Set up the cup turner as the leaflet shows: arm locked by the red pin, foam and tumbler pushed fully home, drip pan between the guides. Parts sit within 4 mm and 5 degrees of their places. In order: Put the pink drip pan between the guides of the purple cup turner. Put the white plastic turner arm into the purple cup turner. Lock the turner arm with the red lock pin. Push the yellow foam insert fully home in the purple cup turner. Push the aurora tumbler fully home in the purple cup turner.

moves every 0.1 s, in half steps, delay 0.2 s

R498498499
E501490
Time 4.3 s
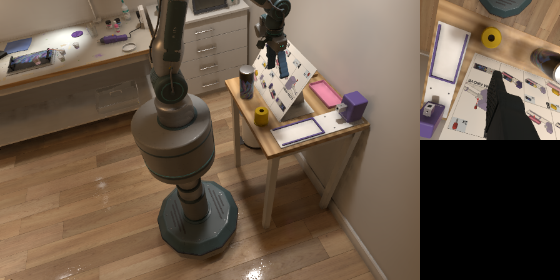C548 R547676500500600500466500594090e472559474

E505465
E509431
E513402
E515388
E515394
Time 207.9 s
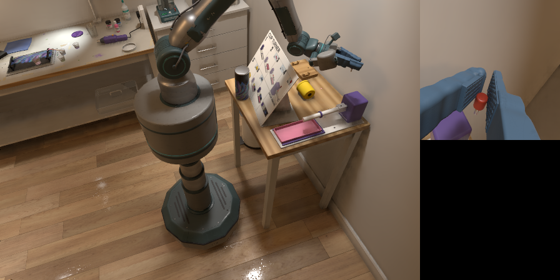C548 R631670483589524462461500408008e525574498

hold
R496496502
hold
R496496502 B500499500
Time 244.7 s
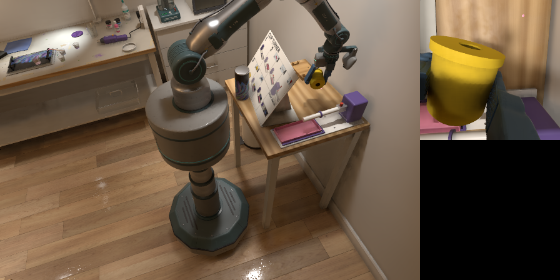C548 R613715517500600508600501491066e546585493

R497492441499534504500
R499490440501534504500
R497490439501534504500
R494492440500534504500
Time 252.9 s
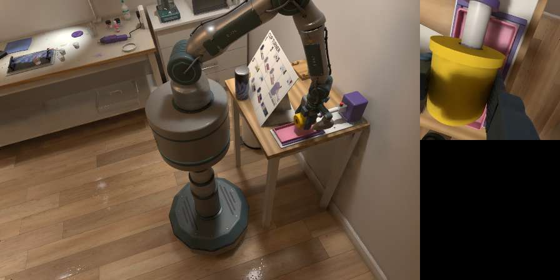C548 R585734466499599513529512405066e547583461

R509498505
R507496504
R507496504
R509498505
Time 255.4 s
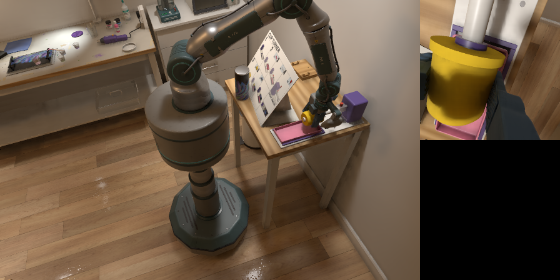C548 R594734468499599513529513405066e550586463

R494498500
hold
hold
R494496500
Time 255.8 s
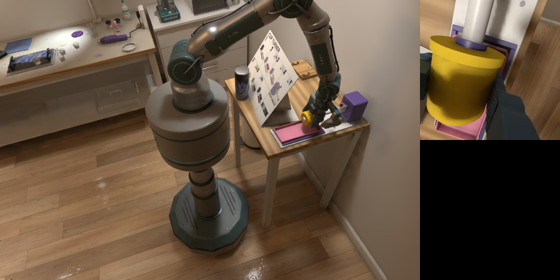C548 R594734468499599513528512405066e549586463

hold
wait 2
R498498501
R501498502
hold
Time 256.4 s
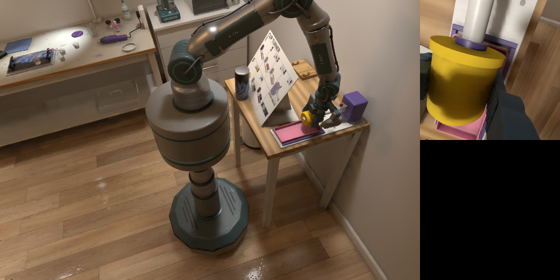C548 R594734468499599513528512405066e549586463

hold
hold
R497498501500500500516
hold
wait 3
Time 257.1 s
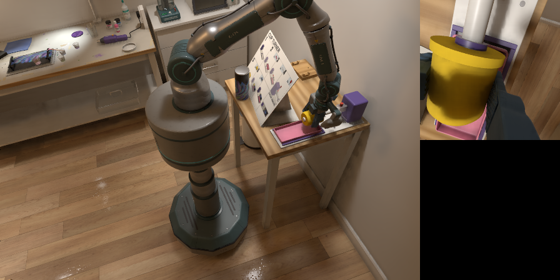C548 R594734468499599513529513405066e549586463

R497498501
hold
hold
hold
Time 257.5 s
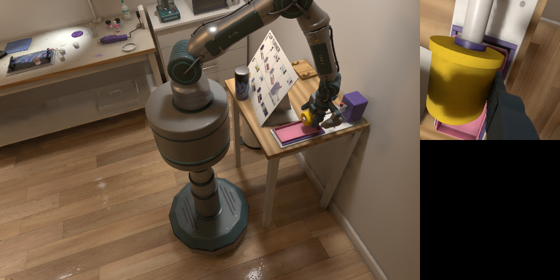C548 R594734468499599513529513405082e549586463

R498496499
R499494497
R500488494
R500478494
R500464494
R495450490
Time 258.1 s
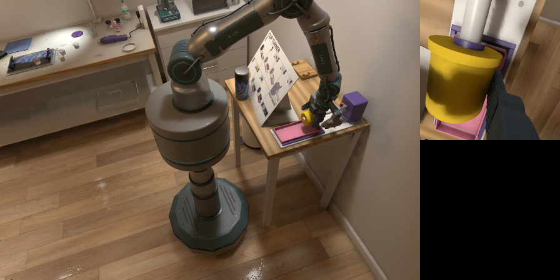C548 R594733467499599513529513405082e549586463

R488438486
R474430482
R460426475
R461440478
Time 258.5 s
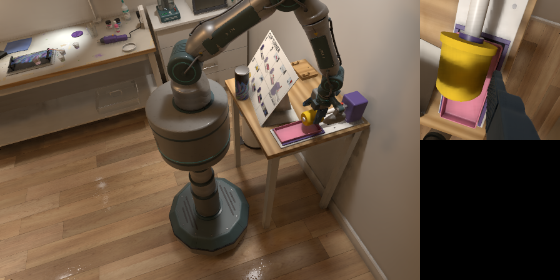C548 R594724465499599513529513405082e544579462

R478468489
hold
hold
hold
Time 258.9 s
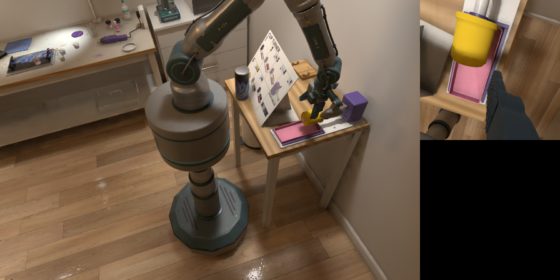C548 R587713461499599513528513405082e536569460

B497500500
B488498500
B476495500
R492496498 B464492500
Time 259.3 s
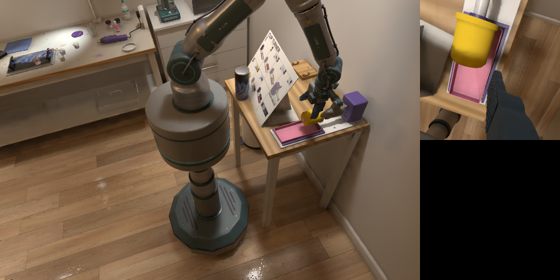C548 R587713461498599513529513405082e536569460

B453491500
B444489500
B438488499
B435487499
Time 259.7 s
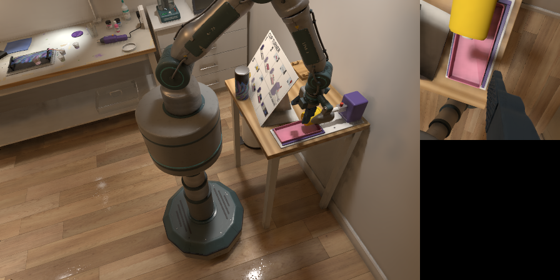C548 R575713454498599513528513405082e523569452

B436487499
B439488500
B445489500
R499498504 B453491500
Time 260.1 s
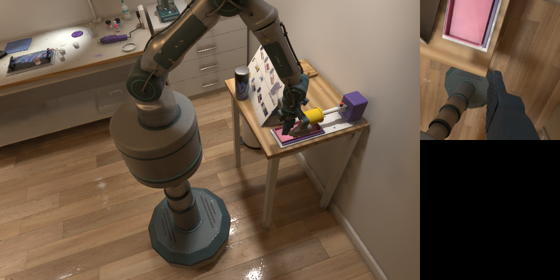C548 R552713440499599513528513405082e501569438

B464493499
B476495500
B489497500
hold
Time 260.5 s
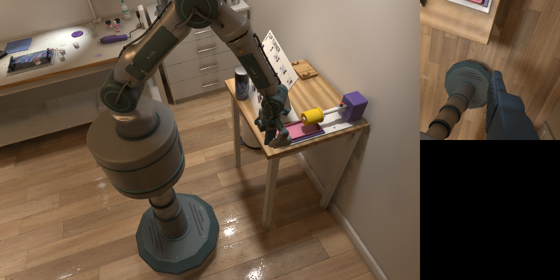C548 R534713429499599513528513405082e483570428

hold
hold
hold
hold
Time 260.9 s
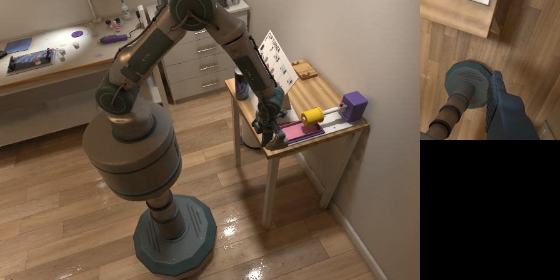C548 R533714428498599513528513405082e481570427

hold
hold
R488496511499492502508
R478494523498484506500
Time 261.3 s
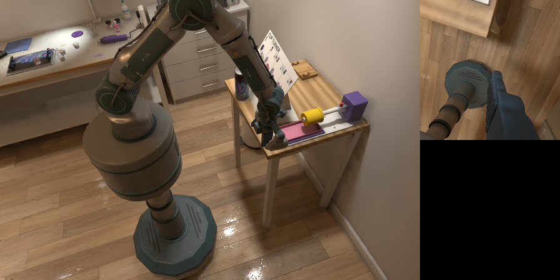C548 R532713428499599513528513405082e481569427

R465490535494476511500
R454490543493468512500
R449490548494466515500
R447490547493466514500
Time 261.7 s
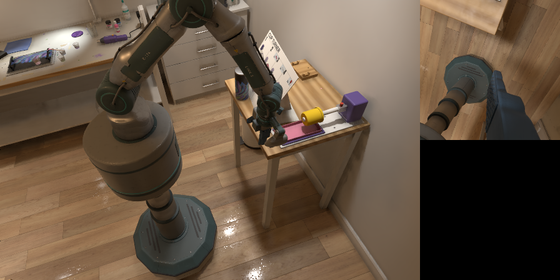C548 R529712432493599511537512408090e480569430

R448488546491466516500
R448486545490464515500
R448486546489464514500
R446488546488466514500
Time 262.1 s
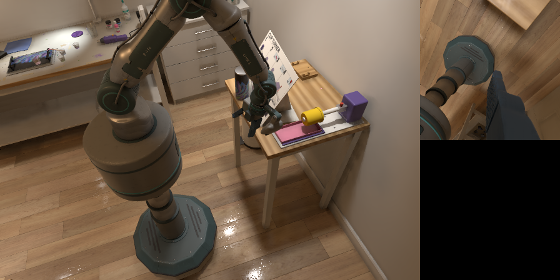C548 R518711441482598502558512419090e479567439

R448490544487466513500
R452492542487466512500
R452490542486466511500
R453488544483468511500
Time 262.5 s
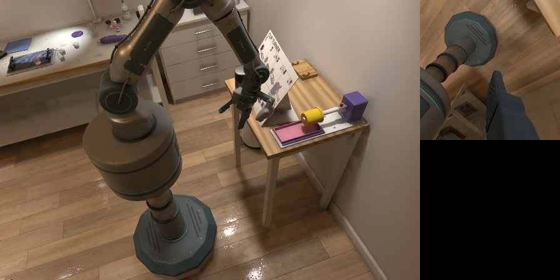C548 R508709451474596487576512436090e476565450

R452490545483468510500
R455492543482466509500
R457492545484466507500
R459492547483468506500
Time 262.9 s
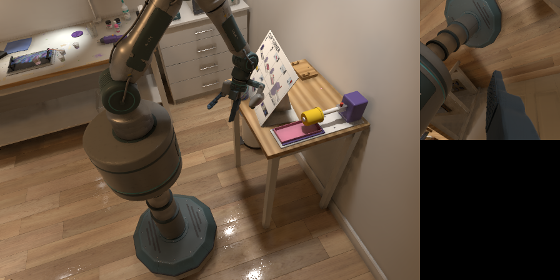C548 R498707460472591470588512454090e472565462

R462492547481468506500
R466492549481468504500
R468492550480468503500
R471492551480468502500
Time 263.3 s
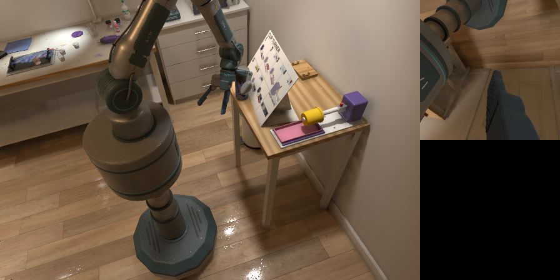C548 R490706470478585452596511476090e467567476

R472494551480468501500
R475496552480468500500
R480496553480468498500
R482498554480468497500
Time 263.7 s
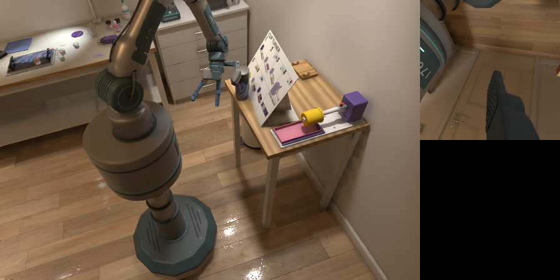C548 R484704481490576436599511498090e460571491

R486500556480468496500
R488500557481468495500
R491500558481468493500
R492502560482468492500
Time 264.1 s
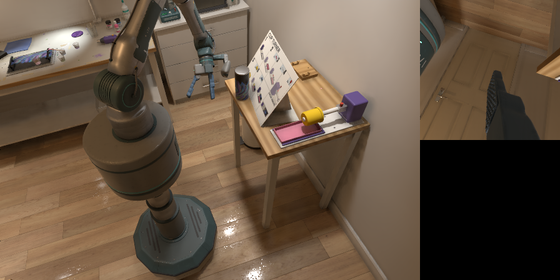C548 R481704493509565425598510520090e451578505

R498504562481468488500
R502506564482468487500
R505506568483466486500
R506506569484466488500
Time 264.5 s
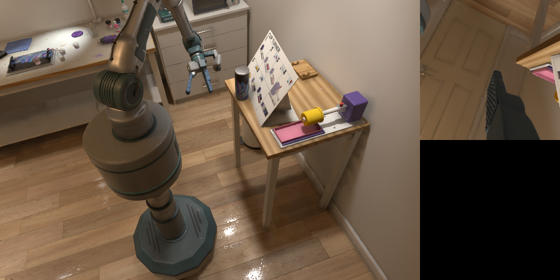C548 R479705506530553421591509540090e442587516

R510506569485468487500
R513508569486468483500
R515512572487466482500
R516514572488466481500
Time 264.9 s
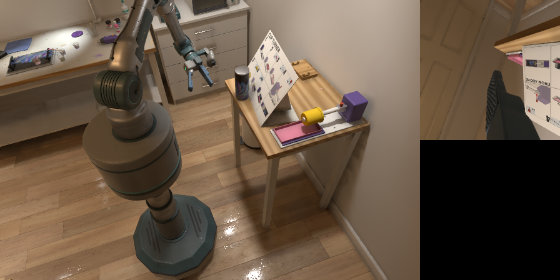C548 R481707521553540425580507560090e434598526

R518512572488468482500
R519512577489468481500
R521514576491466480500
R521514575492466479500
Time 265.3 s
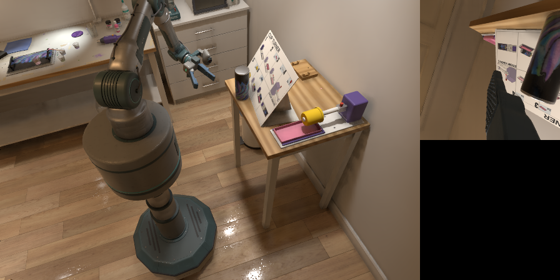C548 R484710537573525436565505576090e427611532

R524514574493466479500
R525514573495466478500
R519510560497472482500
R516506544497478487500
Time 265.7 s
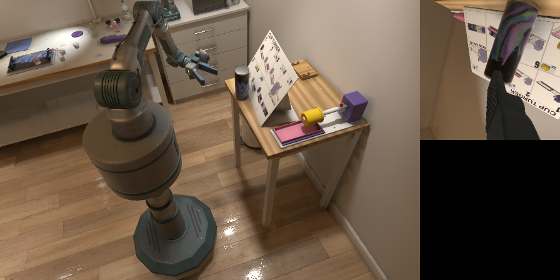C548 R489713554588510454546502589090e424625536

R508500523499488494500
R502500506
R501496497502498499500
hold
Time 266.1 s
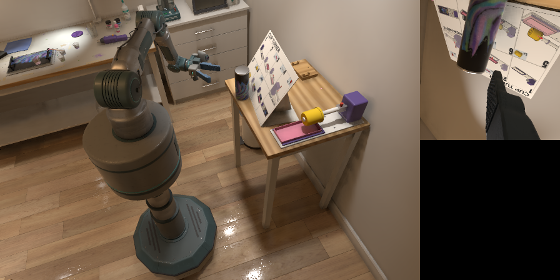C548 R492715564594500467533501594090e423633537

hold
hold
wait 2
R500496494
hold
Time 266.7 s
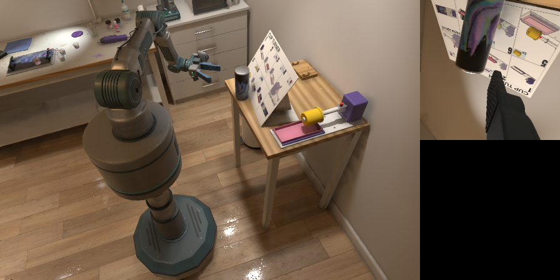C548 R492715564595500468532500595090e423633537

hold
hold
R512504492
R528512487
R545520482
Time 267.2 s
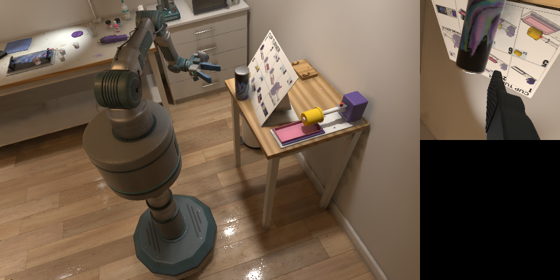C548 R492715564595500468532500595090e423633537

R555524481
R558524478
R557518480
R553510481
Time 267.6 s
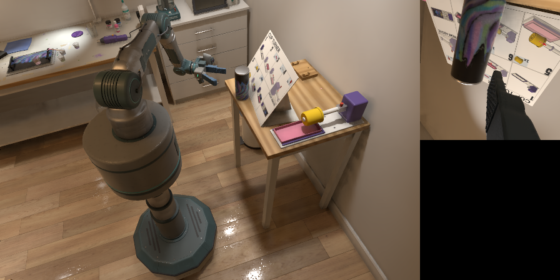C548 R501719561595500468532500595090e429637536

R550504480
R539500483
R525500486
R510500493
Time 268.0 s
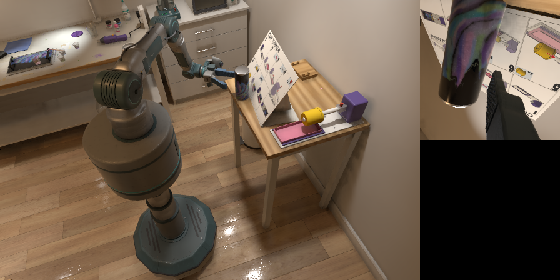C548 R513723557595500468532500595090e438640534

R503498495
hold
hold
R509496495
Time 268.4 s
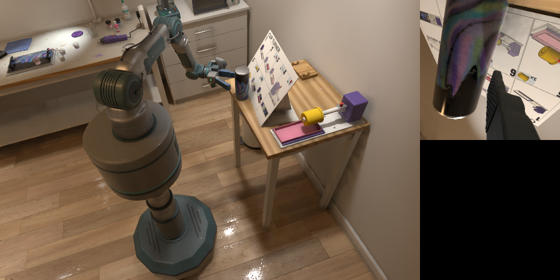C548 R516723556595500468532500595090e440640533

R520496492
R530498489
R532498488
R529498487
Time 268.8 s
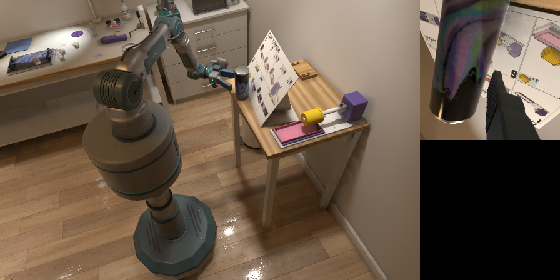C548 R519723555595500468532500595090e442640532

R526496488
R519496488
R513496488
R507496487
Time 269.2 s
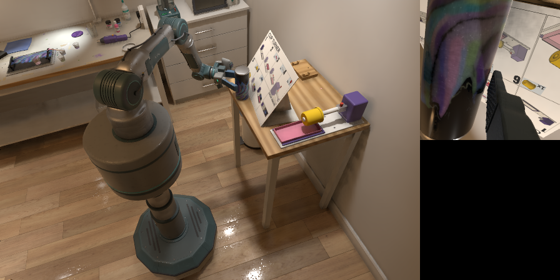C548 R526723553595500468532500595090e446640531

R503496489
hold
hold
hold
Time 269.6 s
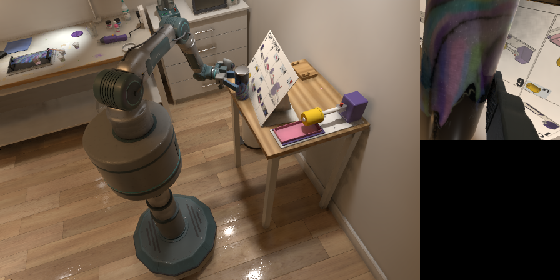C548 R527723551595500468532500595090e448639530

R497496497500500500490
hold
hold
hold
hold
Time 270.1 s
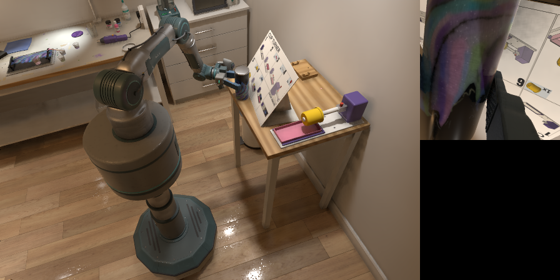C548 R527723551595500468532500595080e447639530

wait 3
R499498496500500500460
R499498496500500500460
R499498496500500500460
R499498498500500500490
R499498498500500500490
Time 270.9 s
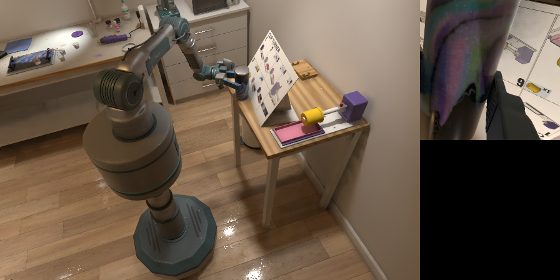C548 R527723551595500468532500595076e447639530

R499498498500500500490
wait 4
R499492496
R497484497
R497474497
R494468496
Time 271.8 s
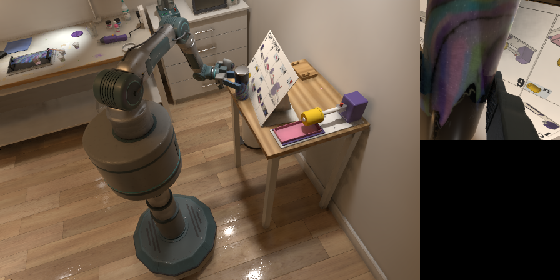C548 R527723551595500468532500595076e447639530

R494466496
R495468497
R497480497
hold
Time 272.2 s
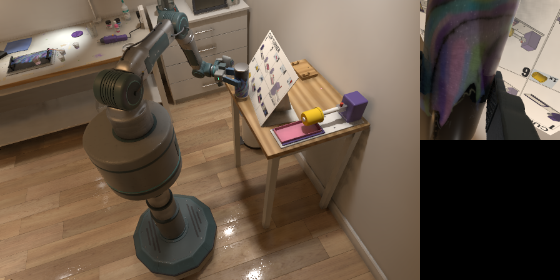C548 R526717551595500468532500595076e447634530

R499496496
hold
R497492497
R492478494
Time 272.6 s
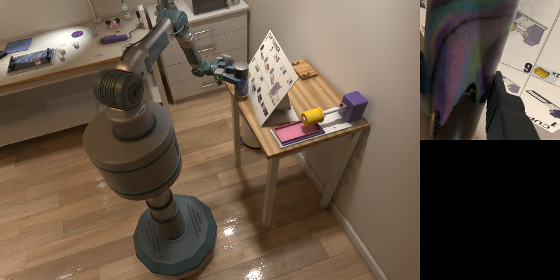C548 R526716551595500468532500595076e447632530

R485462488500502500500
R478444472501508504500
R471438457503518509500
R472444446507526514500
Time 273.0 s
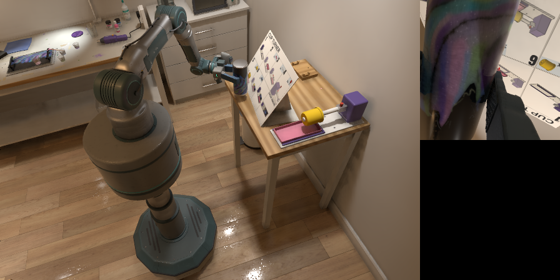C548 R524711549595501467533500595076e446628530

R476458441509532516500
R483470436509532519500
R480478438511532519500
R481482437512534516500
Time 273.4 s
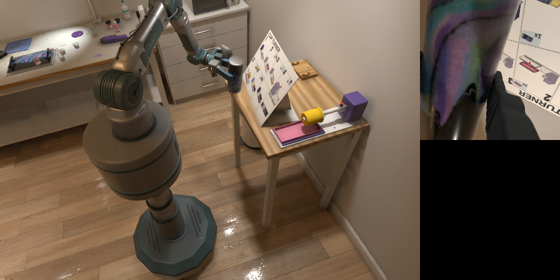C548 R519701538587512451549500587076e445612527

R485486436512534516500
R489490435514534517500
R490492438515532516500
R489494438516532515500
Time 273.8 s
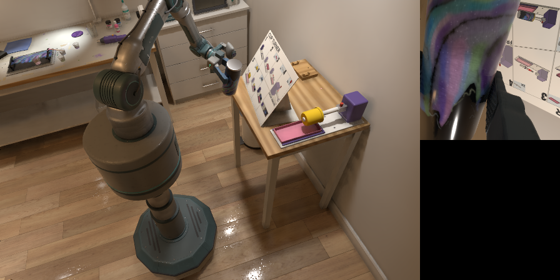C548 R516698526571526435568499574076e447602523

R489496438517532514500
R492496441518532513500
R493498442518532512500
R495500443519532511500
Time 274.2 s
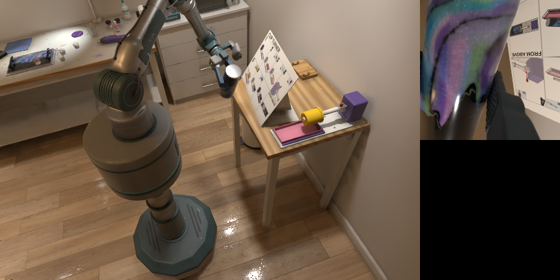C548 R514698513552541425583499556076e452594516

R494502443519532510500
R495504443519532511500
R496504445520532508500
R499504447519532506500
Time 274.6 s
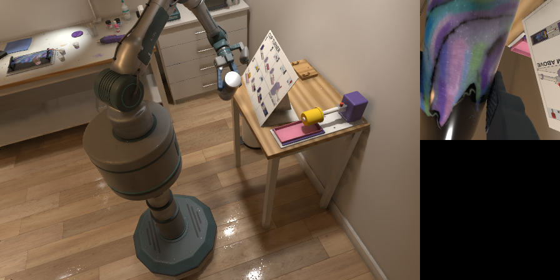C548 R513699502530555422593499536076e458587508

R500504448519532505500
R501508449521530507500
R502508450522530503500
R504508450522532502500
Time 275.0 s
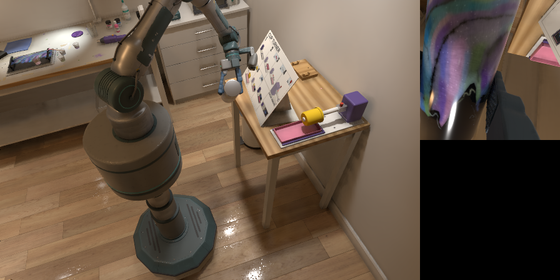C548 R513701491510567427599500513076e465582498

R505508452520532501500
R506508454520530500500
R505510456522530501500
R509510455522532499500
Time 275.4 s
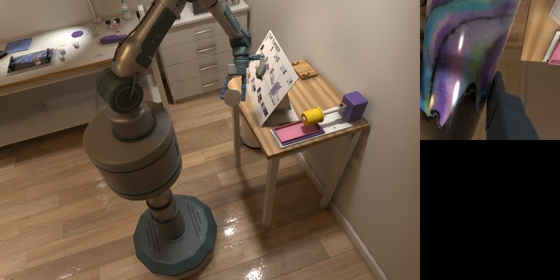C548 R514703481493578437600501490076e471578487

R513510455520532497500
R513512458520530496500
R511512459520530496500
R513512459520532495500
